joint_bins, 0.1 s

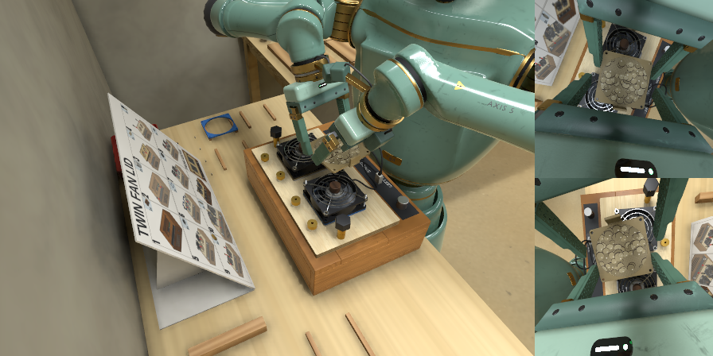R joints 111 32 -79 119 128 -90 34, 411 -17 212, 7 42 -91, 99 -17 0, 91. L joints 118 36 -89 112 142 -79 -1, 418 25 223, -8 -50 -87, -99 16 0, 107. Torso joints 269. Base. Camera 843 323 660, -44 -55 -71, -74 67 -6

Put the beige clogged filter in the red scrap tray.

130 141 129 136 132 127 129 188 134 124 124 130 122 132 143 247 128 128 128 128
